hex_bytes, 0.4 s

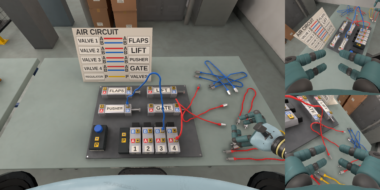R 360 490 189, -28 62 73, 61 -47 64, 26, tips 19 -21 109, 19 21 109, -19 21 109, -19 -21 109. L -381 238 260, 60 66 45, 50 13 -86, 26, tips 19 21 109, 19 -21 109, -19 -21 109, -19 21 109. Base. Head 0 57. Camera 1479, 0 84 54, 100 0 0

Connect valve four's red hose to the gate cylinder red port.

75A813A9EC684F64B4C3F8008008008008008008008008008008008007FC8097F6800800800C41800800800800800800800800800800800800800800800800800
